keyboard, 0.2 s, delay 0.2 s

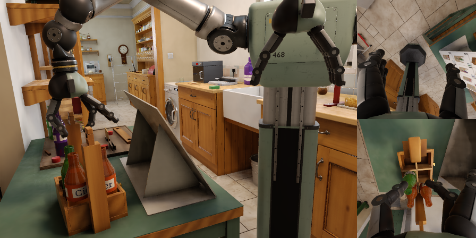R -278 172 664, 2 100 0, 86 -2 51, 37, tips 0 -28 145, 23 101 130, 0 27 146, -23 102 129. L 228 51 527, 0 100 0, -95 0 31, 126, tips 0 76 145, 23 -74 147, 0 -74 147, -23 -74 147. Base. Camera 1227, -1 23 97, 100 5 0

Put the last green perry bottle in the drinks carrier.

-
